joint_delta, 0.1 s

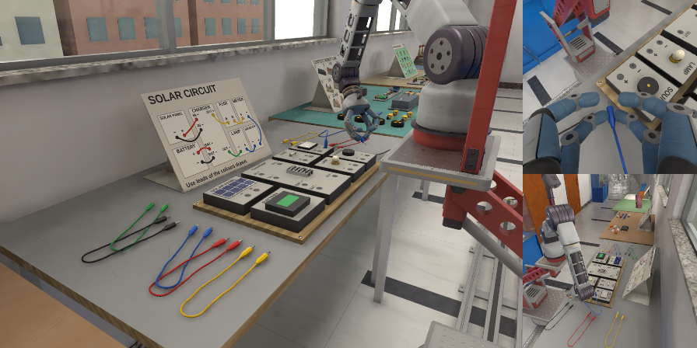R joints 41 52 105 0 65 -88, 519 -248 89, -50 44 -75, 68 74 -2, 22, tips 18 -20 130, 18 18 128, -18 13 146, -18 -10 144. Torso joints 498. Base. Camera 128 991 451, 51 -78 -37, -84 -54 -1

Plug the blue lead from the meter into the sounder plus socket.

R513447565527416520501t500499500i500499500m499491497r500508497
